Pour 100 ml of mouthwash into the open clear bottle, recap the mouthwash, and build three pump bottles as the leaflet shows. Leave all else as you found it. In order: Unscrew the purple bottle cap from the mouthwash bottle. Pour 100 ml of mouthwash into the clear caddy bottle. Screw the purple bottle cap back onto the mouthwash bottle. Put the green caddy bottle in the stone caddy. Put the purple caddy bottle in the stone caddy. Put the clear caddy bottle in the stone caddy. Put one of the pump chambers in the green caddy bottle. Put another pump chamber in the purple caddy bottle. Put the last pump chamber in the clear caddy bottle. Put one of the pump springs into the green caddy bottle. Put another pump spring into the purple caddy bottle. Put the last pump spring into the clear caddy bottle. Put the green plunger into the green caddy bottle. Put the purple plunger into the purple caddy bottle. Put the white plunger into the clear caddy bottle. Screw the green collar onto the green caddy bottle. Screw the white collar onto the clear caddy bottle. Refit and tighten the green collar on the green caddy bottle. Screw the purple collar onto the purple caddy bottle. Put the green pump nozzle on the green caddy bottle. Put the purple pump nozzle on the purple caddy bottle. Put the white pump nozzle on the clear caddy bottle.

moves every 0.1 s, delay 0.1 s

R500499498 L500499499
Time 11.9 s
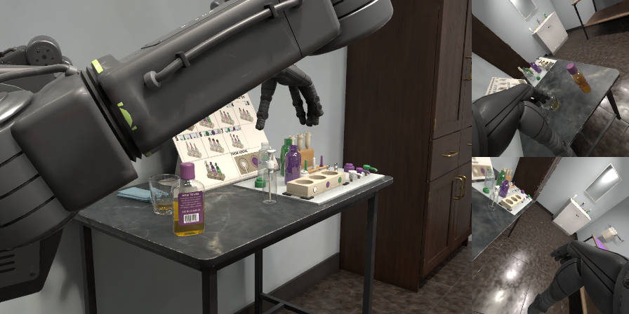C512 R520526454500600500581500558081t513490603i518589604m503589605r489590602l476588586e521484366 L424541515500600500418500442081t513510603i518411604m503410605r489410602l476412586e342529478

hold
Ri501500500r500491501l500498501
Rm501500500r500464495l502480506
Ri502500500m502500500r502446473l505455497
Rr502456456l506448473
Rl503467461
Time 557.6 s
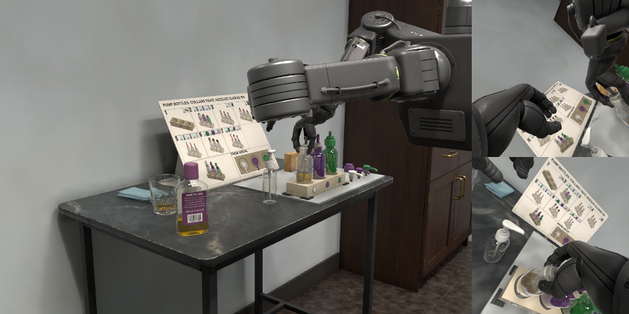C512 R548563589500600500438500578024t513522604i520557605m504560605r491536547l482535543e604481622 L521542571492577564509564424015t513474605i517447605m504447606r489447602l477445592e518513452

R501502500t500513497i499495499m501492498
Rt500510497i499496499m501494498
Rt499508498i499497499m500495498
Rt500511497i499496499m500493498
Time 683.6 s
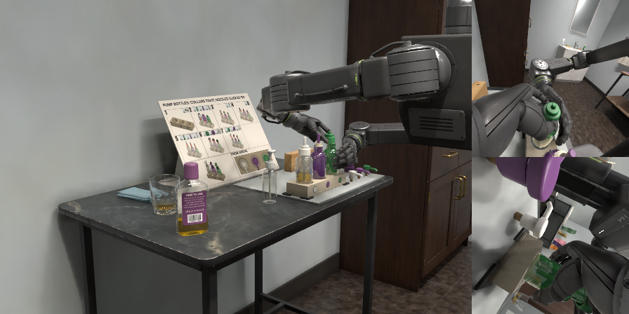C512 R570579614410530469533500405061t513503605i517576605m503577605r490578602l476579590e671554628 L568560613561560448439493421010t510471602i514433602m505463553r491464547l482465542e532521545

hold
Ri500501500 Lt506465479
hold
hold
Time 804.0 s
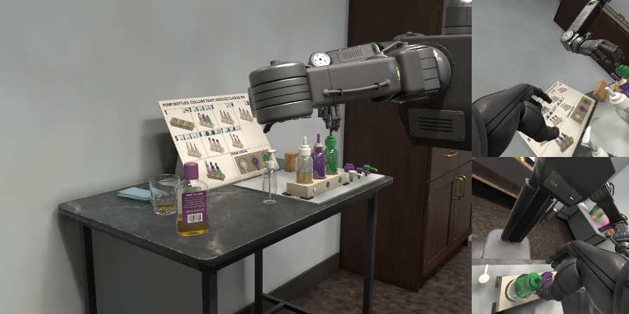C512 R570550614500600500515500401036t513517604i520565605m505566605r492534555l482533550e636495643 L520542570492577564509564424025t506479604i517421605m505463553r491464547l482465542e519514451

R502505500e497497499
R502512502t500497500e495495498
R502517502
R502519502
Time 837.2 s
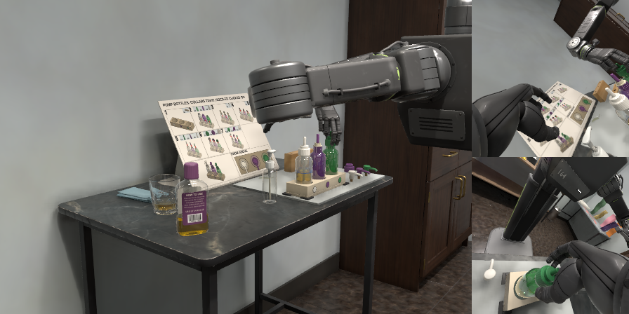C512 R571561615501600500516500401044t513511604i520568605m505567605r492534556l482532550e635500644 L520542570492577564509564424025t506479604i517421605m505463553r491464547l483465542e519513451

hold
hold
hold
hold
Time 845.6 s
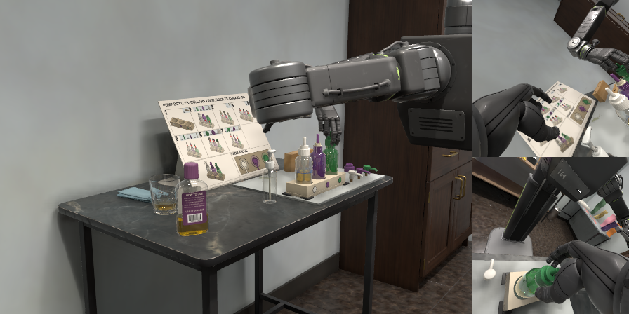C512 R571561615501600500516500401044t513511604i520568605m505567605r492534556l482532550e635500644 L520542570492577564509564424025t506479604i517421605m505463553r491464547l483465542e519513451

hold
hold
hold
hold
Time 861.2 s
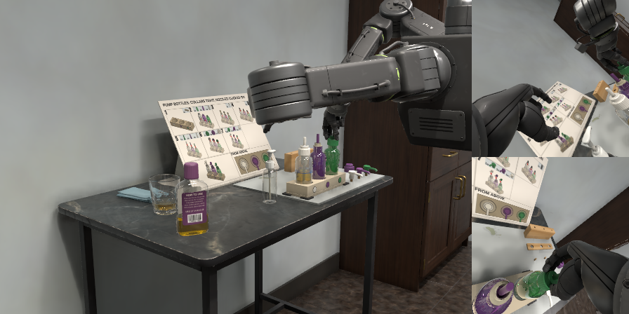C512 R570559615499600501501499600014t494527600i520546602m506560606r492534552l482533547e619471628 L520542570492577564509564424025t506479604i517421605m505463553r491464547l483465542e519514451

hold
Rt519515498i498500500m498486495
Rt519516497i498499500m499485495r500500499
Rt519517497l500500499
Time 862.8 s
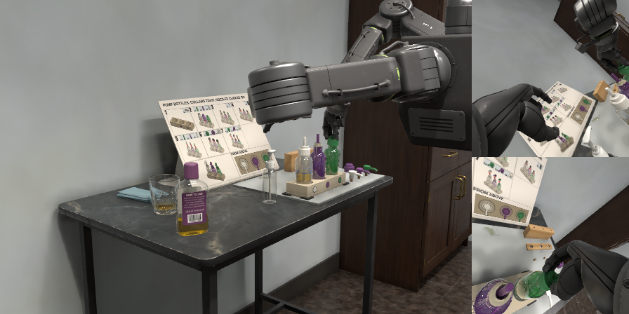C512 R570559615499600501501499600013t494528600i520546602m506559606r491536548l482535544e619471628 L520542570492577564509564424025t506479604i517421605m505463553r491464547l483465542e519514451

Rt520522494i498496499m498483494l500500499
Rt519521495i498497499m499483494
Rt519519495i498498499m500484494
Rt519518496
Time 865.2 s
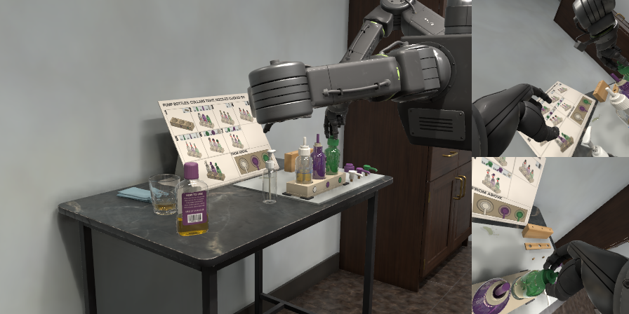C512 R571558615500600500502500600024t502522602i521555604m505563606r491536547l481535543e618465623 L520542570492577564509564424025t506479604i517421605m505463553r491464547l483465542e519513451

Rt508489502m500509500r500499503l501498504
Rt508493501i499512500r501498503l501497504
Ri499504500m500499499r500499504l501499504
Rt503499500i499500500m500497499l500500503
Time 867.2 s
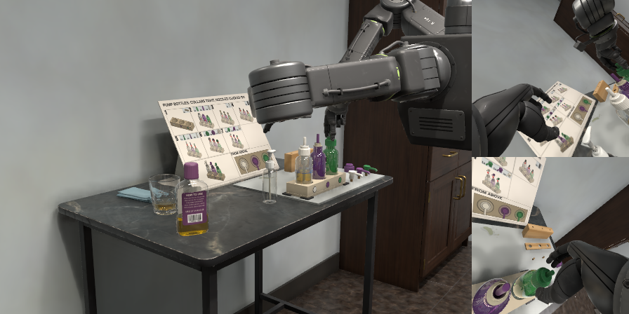C512 R571558615500600500502500600044t512511604i520568605m506568605r492534555l482533550e618464622 L520542570492577564509564424025t506479604i517421605m505463553r491464547l483465542e519513451

hold
hold
hold
hold
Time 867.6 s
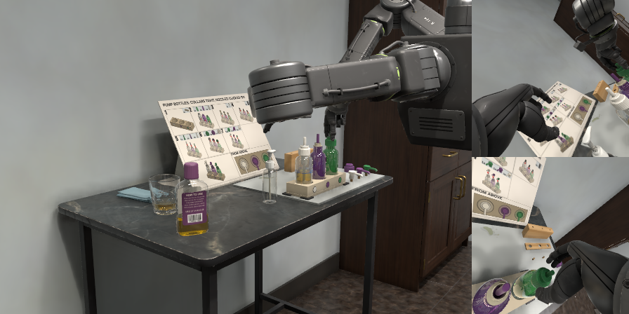C512 R571558615500600500502500600044t512511604i520568605m506568605r492534555l482533550e618464622 L520542570492577564509564424025t506479604i517421605m505463553r491464547l483465542e519513451

hold
hold
hold
hold
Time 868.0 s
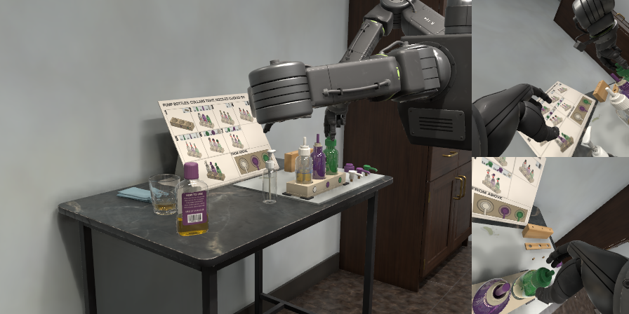C512 R571558615500600500502500600044t512511604i520568605m506568605r492534555l482533550e618464622 L520542570492577564509564424025t506479604i517421605m505463553r491464547l483465542e519513451

hold
hold
hold
hold
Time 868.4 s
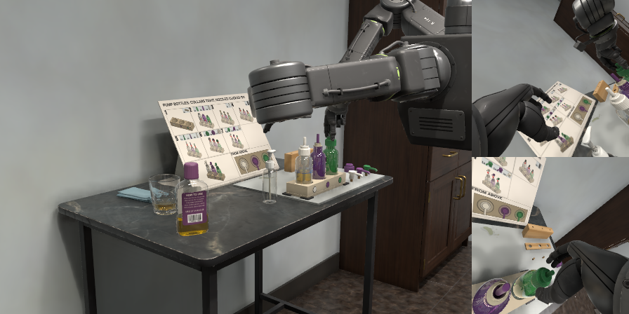C512 R571558615500600500502500600044t512511604i520568605m506568605r492534555l482533550e618464622 L520542570492577564509564424025t506479604i517421605m505463553r491464547l483465542e519513451

hold
hold
hold
hold
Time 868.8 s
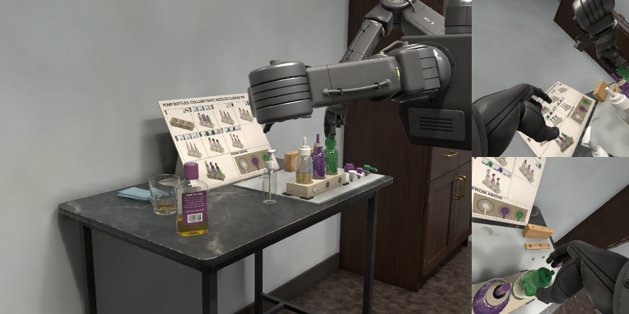C512 R571558615500600500502500600044t512511604i520568605m506568605r492534555l482533550e618464622 L520542570492577564509564424025t506479604i517421605m505463553r491464547l483465542e519513451

hold
hold
hold
hold
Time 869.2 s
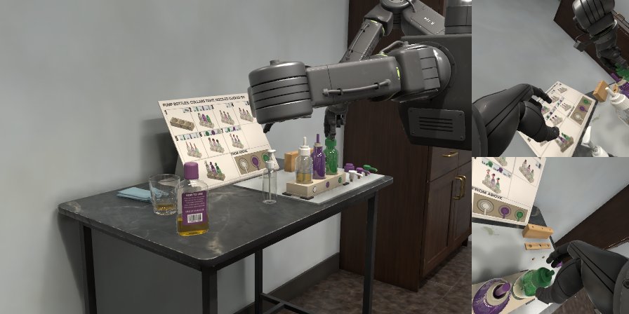C512 R571558615500600500502500600044t512511604i520568605m506568605r492534555l482533550e618464622 L520542570492577564509564424025t506479604i517421605m505463553r491464547l483465542e519513451

hold
hold
hold
hold
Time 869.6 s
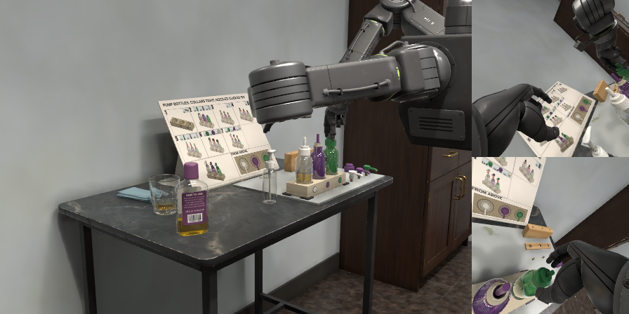C512 R571558615500600500502500600044t512511604i520568605m506568605r492534555l482533550e618464622 L520542570492577564509564424025t506479604i517421605m505463553r491464547l483465542e519513451

hold
hold
hold
hold
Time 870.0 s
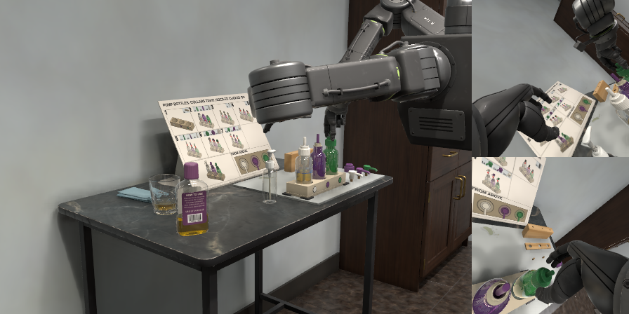C512 R571558615500600500502500600044t512511604i520568605m506568605r492534555l482533550e618464622 L520542570492577564509564424025t506479604i517421605m505463553r491464547l483465542e519513451

hold
hold
hold
hold
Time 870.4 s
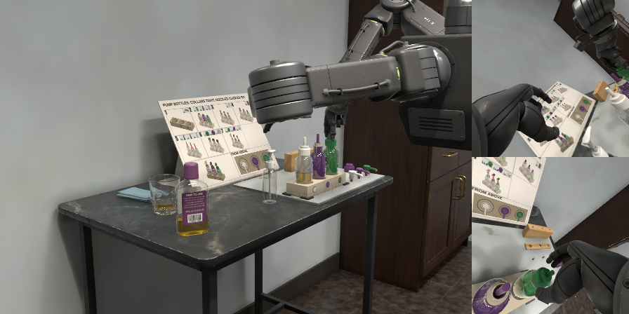C512 R571558615500600500502500600044t512511604i520568605m506568605r492534555l482533550e618464622 L520542570492577564509564424025t506479604i517421605m505463553r491464547l483465542e519513451

hold
hold
hold
hold
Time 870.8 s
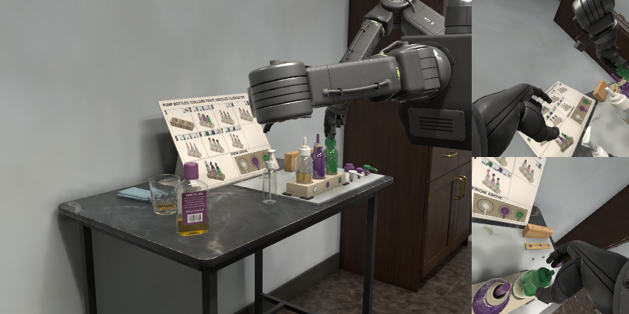C512 R571558615500600500502500600044t512511604i520568605m506568605r492534555l482533550e618464622 L520542570492577564509564424025t506479604i517421605m505463553r491464547l483465542e519513451

hold
hold
hold
hold
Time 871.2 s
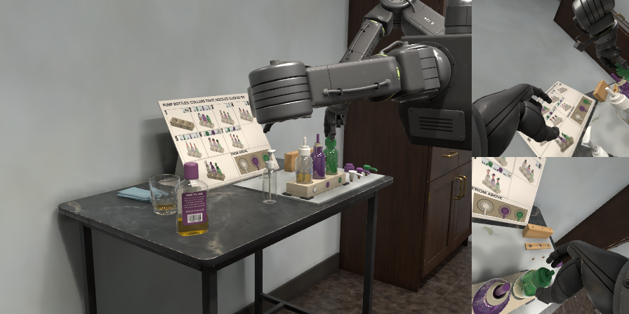C512 R571558615500600500502500600044t512511604i520568605m506568605r492534555l482533550e618464622 L520542570492577564509564424025t506479604i517421605m505463553r491464547l483465542e519513451

hold
hold
hold
hold
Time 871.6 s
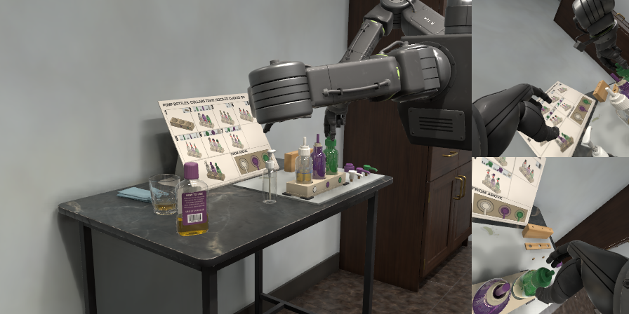C512 R571558615500600500502500600044t512511604i520568605m506568605r492534555l482533550e618464622 L520542570492577564509564424025t506479604i517421605m505463553r491464547l483465542e519513451

hold
hold
Rt500501500i500499500
Rt500506500i500494500m500494500e498498496
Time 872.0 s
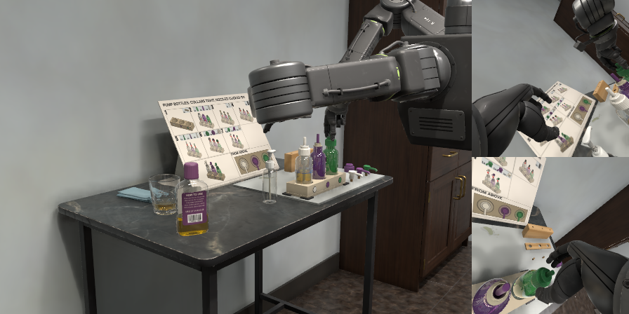C512 R571558615500600500502500600044t512511604i520568605m506568605r492534555l482533550e618464622 L520542570492577564509564424025t506479604i517421605m505463553r491464547l483465542e519513451

R501500500t500512500i500488500m500489500
Rt500511500i500488500m500488500e497496494
Rt500510500i500490500m500490500
Rt501512497i499495499m499494498r500500499
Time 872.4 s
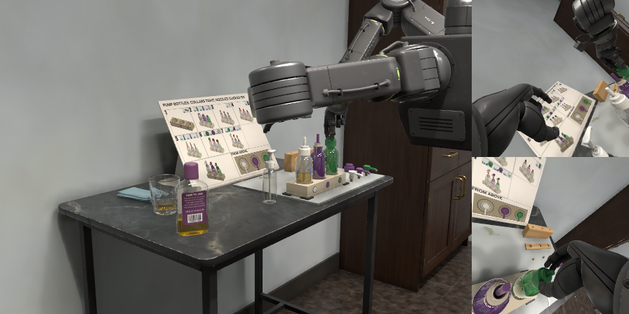C512 R571558615500600500502500600022t512522604i520555605m506557605r492534555l482533550e617463621 L520542570492577564509564424025t506479604i517421605m505463553r491464547l483465542e519513451

Rt504529487i498487495m499486493r500500498l500500498
R501502500t507544472i497479490m498477487
R501504500t507544470i497475488m499474485r500500497
R501506500t508543469i496475488m498474485l501500498
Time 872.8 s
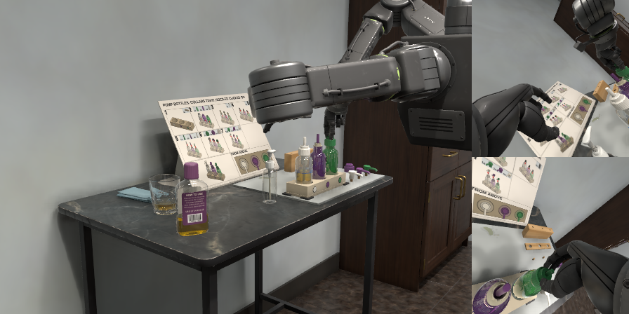C512 R571558615500600501502499600018t512526603i521555605m507558605r492534553l482533548e617463620 L520542570492577564509564424025t506479604i517421605m505463553r491464547l483465542e519513451

R502509500t508543469r500500498
R502511500t509542471i497476488m499475486r500500498l500500498
R502512500499499499500t508539474i497477490m499476487r500500498l500500498
R501513500498493499500t507537478i497479491m499478489r500500498
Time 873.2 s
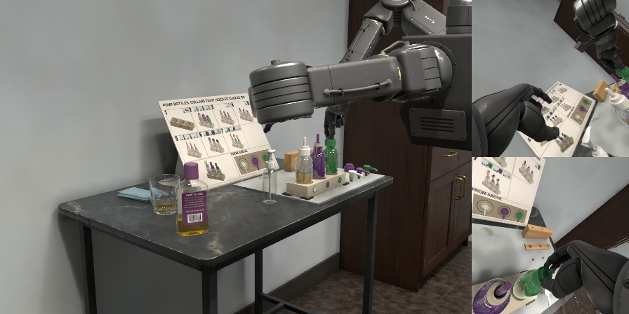C512 R571558615499600502502498600018t511526603i519555605m505558605r492534551l482533546e616463620 L520542570492577564509564424025t506479604i517421605m505463553r491464547l483465542e519513451

R501512501498484499500t507536479i498480492m500479490r500500498l500501498
R502512501498473499500i500479492r500501498
R502512501497463499500t507539475i499477491m504480490e521507518
R501512500497457499500t505540474m500478488l500501499e533518531
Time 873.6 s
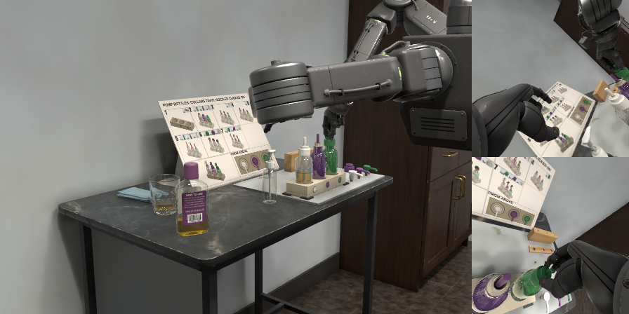C512 R571558615499600502478498598018t517526603i520556605m505556605r492534548l482534544e621463623 L521542570492577564508564424025t506479604i517421605m505463553r491464547l483465542e519514451

R500512499498453499500e543531541
R499512499498452499500t501541473i498476490r500501499e551541545
R500512499498452498500e554547542
R500512499498452498500e555549536
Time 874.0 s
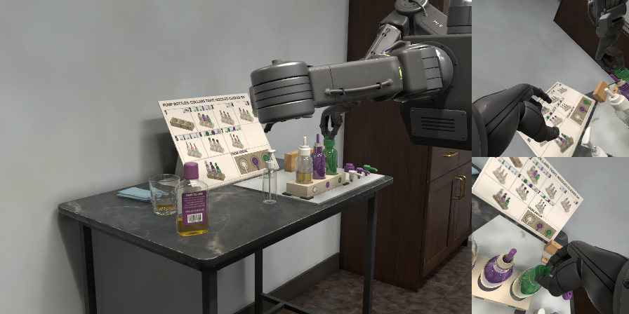C512 R571558615499600501434498575015t526527603i515557604m503551603r492535547l482535543e636471635 L521542570492577564508564424025t506479604i517421605m505463553r491464547l483465542e519514451

R500512499499452498500t495541472i502475490m501482489r499501499e553548529
R501512499499452499500t493540473m501484490e550546522
R502512498499452498500t490538474i503476491m501486491e542541515
R502512497498452498500t488536477i503478493m500489493e534535510
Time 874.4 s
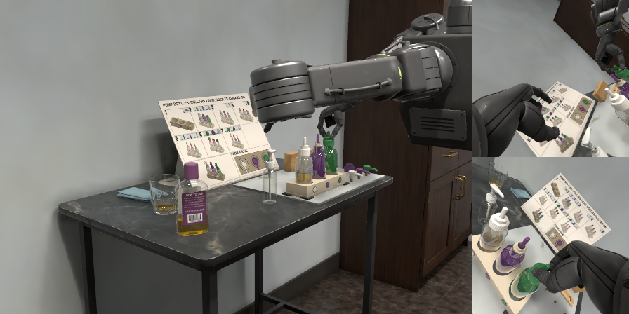C512 R571558616499600502405498532004t534531600i514557603m504539596r491536547l482535543e653484643 L520542570492577564509564424025t506479604i517421605m505463553r491464547l483465542e519513451

R502513497498451498500t487531482i503478494m500501502e526531507
R501513497498451498500t487525487i504479494m500506505e516527505
R501514499498454498500t488513493i505476493m501509506e506521504
R500513499498467498500t487510496i505476494
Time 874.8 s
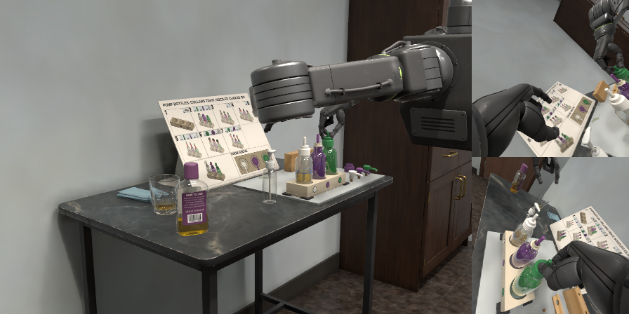C512 R571558615498600502402499481000t530542596i514564605m504540598r491536547l482535543e661492645 L521542570492577564508564424025t506479604i517421605m505463553r491464547l483465542e519514451

Ri504475494
R501513499500491498500t491515491i503471491m500499498
Rt492516491i502469491m500497498
R501513500t493517491i501468490r500500501
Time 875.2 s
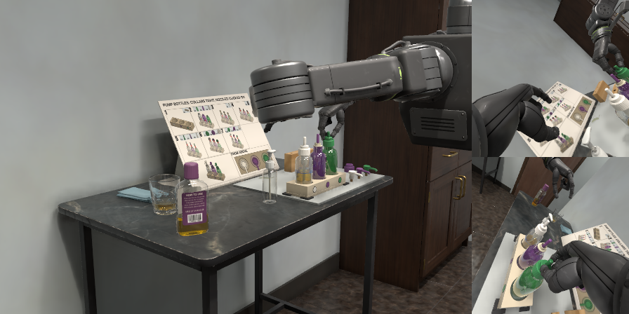C512 R571558615498600500406498465000t525541596i516567606m505541598r491536547l482535543e661493645 L521542570492577564509564424025t506479604i517421605m505463553r491464547l483465542e519514451

Rt494518490
Rt495521488i500464488m500497499l500500501
hold
R501513500501500498500t495522487i500463488m499497499
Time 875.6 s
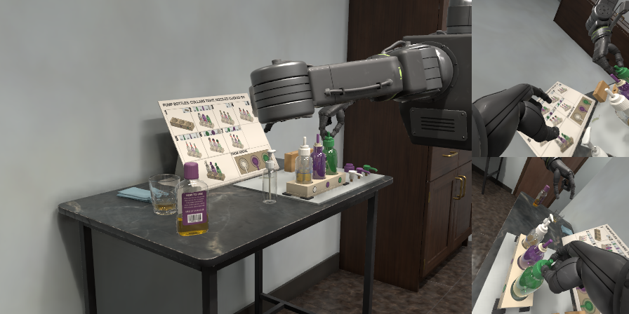C512 R571558615498600500407498464000t524542596i514567606m504536596r491536548l481535544e660493645 L521542570492577564509564424025t506479604i517421605m505463553r491464547l483465542e519514451

R500513501t496522486i502462487
hold
Rt496523484i502461486
hold
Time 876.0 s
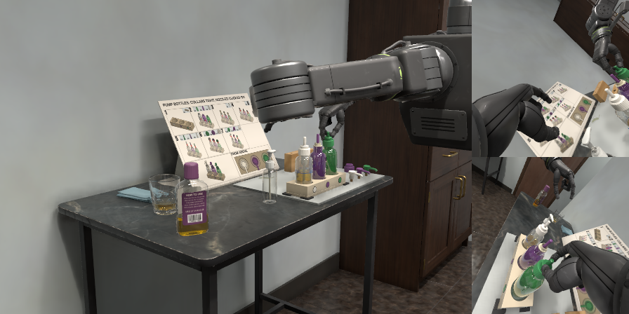C512 R571558615498600500407498464000t524543596i516568606m504535596r491536548l481535544e660493645 L521542570492577564508564424025t506479604i517421605m505463553r491464547l483465542e519514451

Rt496524483i500459485m500499499r500500499l501500499
hold
Rt497524482m500498499l500500499
hold
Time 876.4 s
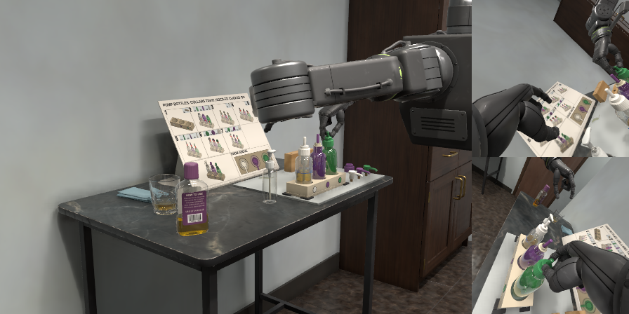C512 R571558615498600500407498464000t524544595i518569606m504534595r491536547l482535543e660493645 L521542570492577564508564424025t506479604i517421605m505463553r491464547l483465542e519514451

hold
hold
hold
hold
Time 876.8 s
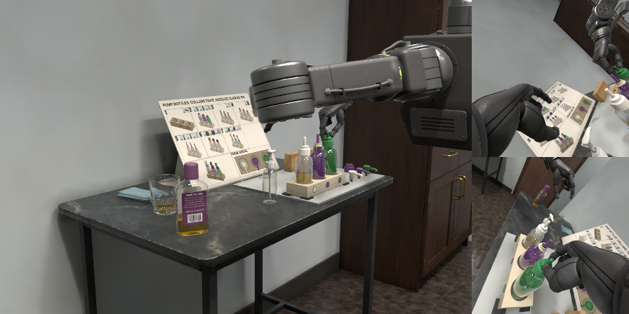C512 R571558615498600499407498464000t524544595i519569606m504533595r491536547l481535543e660493645 L521542570492577564509564424025t506479604i517421605m505463553r491464547l483465542e519514451

hold
hold
R501509501
R502506502
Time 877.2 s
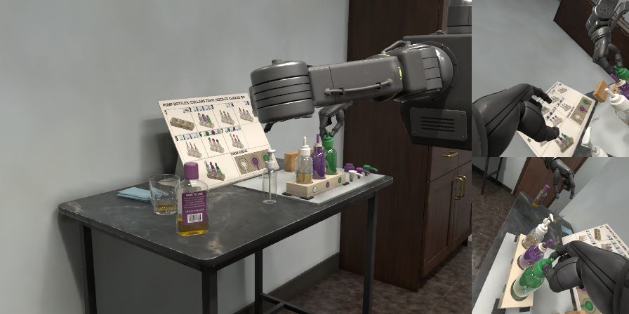C512 R571558615498600499407498464000t524544595i519570606m504533595r491536547l481535543e660493645 L521542570492577564509564424025t506479604i517421605m505463553r491464547l483465542e519514451

R502503502
R503500502
R504499503
R505499504
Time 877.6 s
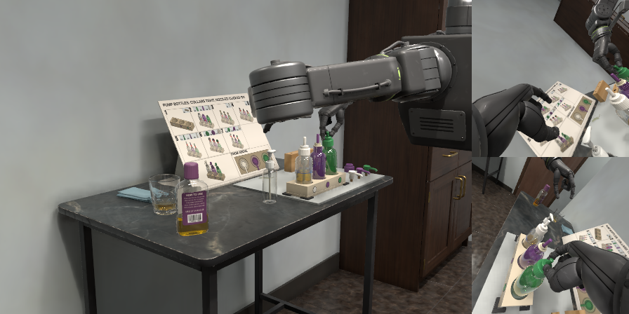C512 R571558615500600500407500464000t520544596i521569606m504533595r491536547l481535543e661493645 L520542570492577564509564424025t506479604i517421605m505463553r491464547l483465542e519514451

Rt501524481r500501500
Rt503526479i494457484m500498499
Rt503524483i495461487m500500501
R501500500t500518489i495464489m500503503r500501499l500501499
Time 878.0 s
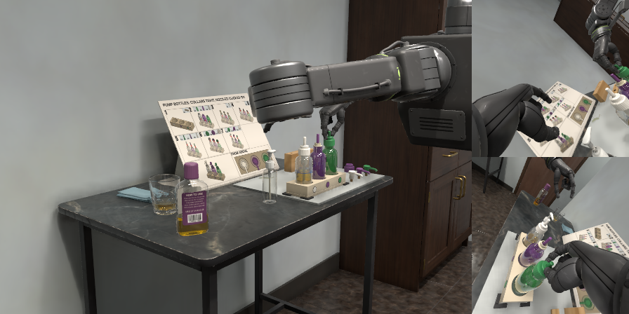C512 R572557616500600500407500464000t517543598i522567607m504532595r491536547l481535543e662493645 L520542570492577564509564424025t506479604i517421605m505463553r491464547l483465542e519513451

Rt499511494i495468492m500507505r500501498
Rt499506498i498474494m501509506l500501499
Rt500500501i500480496m501511506
Rt500500501i499490498m500506503
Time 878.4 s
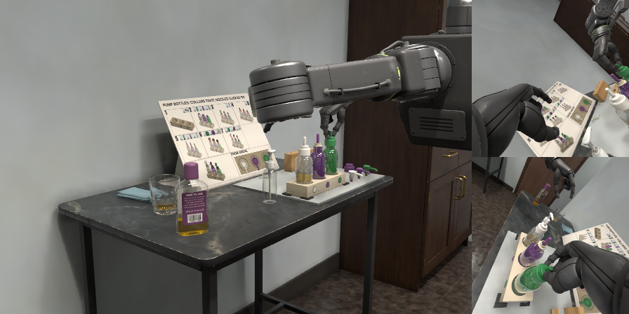C512 R572557616500600501407500464001t514536602i521560607m505539600r491537546l481536541e662493645 L520542570492577564509564424025t506479604i517421605m505463553r491464547l483465542e519513451

Rt500503499i498501500m500498499
Rt501503498i499505500m500495497r500500501
Rt501502498i499505500m500497497
Rt500500499i499503500
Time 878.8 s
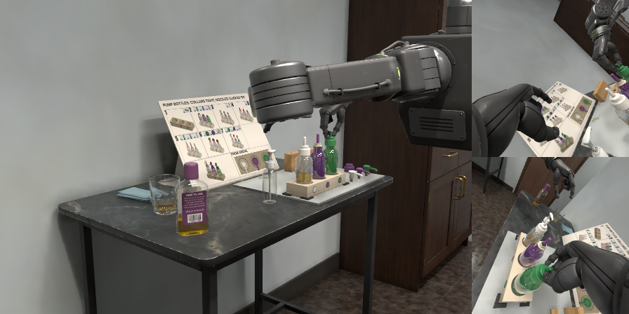C512 R572557616500600501407500464003t514536601i520564607m505539599r491537546l481536541e662493645 L520542570492577564509564424025t506479604i517421605m505463553r491464547l483465542e519513451

Rt500499499i499503500m499500499
Rt499489502i500504499m500510503r500500501l500499501
Rt499478503i500506498m500520505r500498504l501497504
Rt498469503i501509498m500524505r500497506l501497506
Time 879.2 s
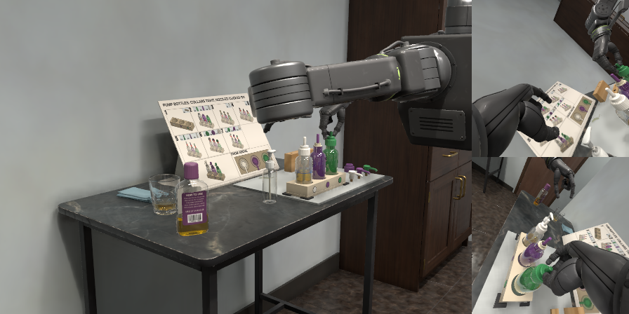C512 R572557616500600501407500464014t514531601i519568606m504545600r492536548l481535543e662493645 L520542570492577564509564424025t506479604i517421605m505463553r491464547l483465542e519513451

Rt499468502i501505499m501527505r500499503
Rt499489501i501500500m501526505r500498503l501500504
Rt500501500i500496500m501526505r500499503l501500503
Rt500507500i500496500m501524504l500500501
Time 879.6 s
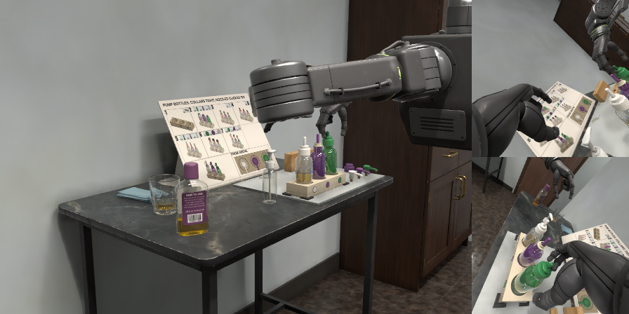C512 R572556616499600501407499464051t512506604i520572605m505566602r492533553l482533549e663493645 L520542570492577564509564424025t506479604i517421605m505463553r491464547l482465542e519513451

Rt500504500i500496500m501519503r500500503l500500501
Rm501515503l500500501
Rm500502502
Rm500488500
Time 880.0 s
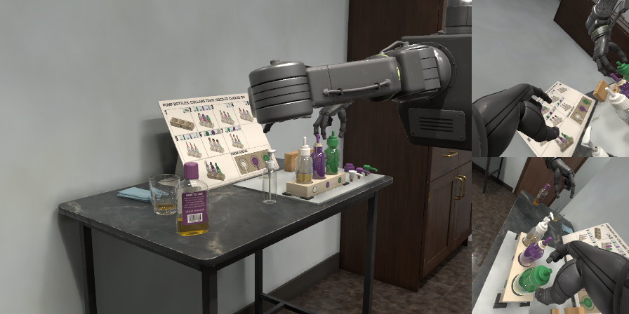C512 R572558616500600500407500464054t512509604i520569605m506583606r492533556l482533550e662493645 L520542570492577564509564424025t506479604i517421605m505463553r491464547l483465542e519514451

Rm499486499
hold
Rm500496500
Rm500498500
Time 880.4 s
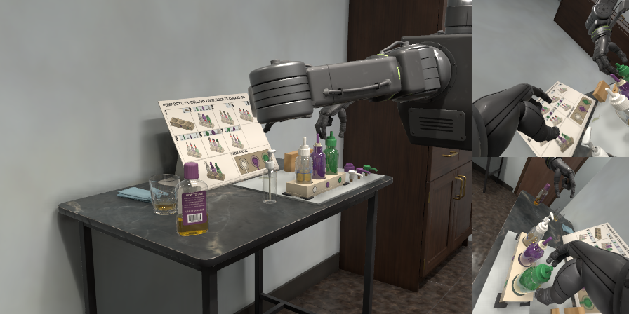C512 R572557616500600501407500464047t512509604i520568605m505570605r492533556l482533550e662493645 L520542570492577564509564424025t506479604i517421605m505463553r491464547l483465542e519513451

R499499498
R498498497
R497498496
R497498496
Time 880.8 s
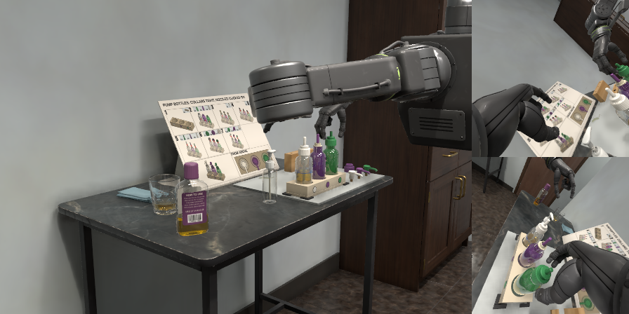C512 R571557616500600500407500464046t512510604i520568605m505569605r492533556l482533550e661493645 L520542570492577564509564424025t506479604i517421605m505463553r491464547l483465542e519513451

hold
hold
hold
hold
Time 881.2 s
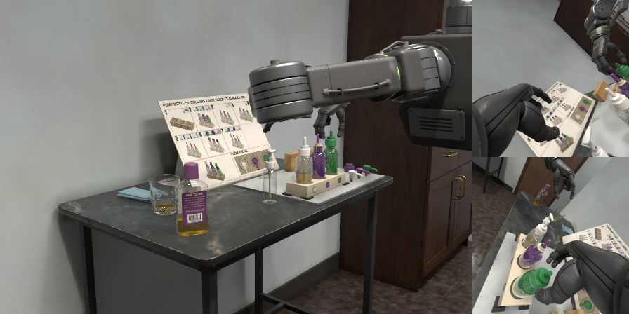C512 R571557615500600501407500464046t512510604i520568605m505569605r492533556l482533550e661493645 L520542570492577564509564424025t506479604i517421605m505463553r491464547l483465542e519513451

hold
R501500499
hold
hold
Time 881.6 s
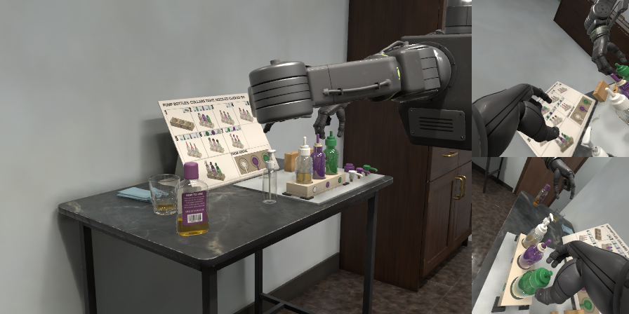C512 R571557615500600500407500464046t512510604i520568605m505569605r492533556l482533550e661493645 L520542570492577564509564424025t506479604i517421605m505463553r491464547l483465542e519513451

hold
hold
hold
hold
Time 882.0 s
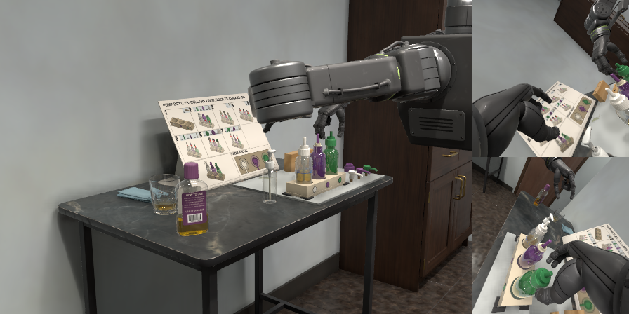C512 R571557615500600500407500464046t512510604i520568605m505569605r492533556l482533550e661493645 L520542570492577564509564424025t506479604i517421605m505463553r491464547l483465542e519513451

hold
hold
hold
hold
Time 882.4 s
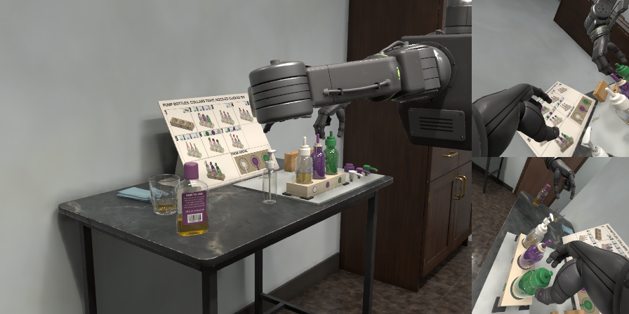C512 R571557615500600500407500464046t512510604i520568605m505569605r492533556l482533550e661493645 L520542570492577564509564424025t506479604i517421605m505463553r491464547l483465542e519513451

hold
hold
hold
hold
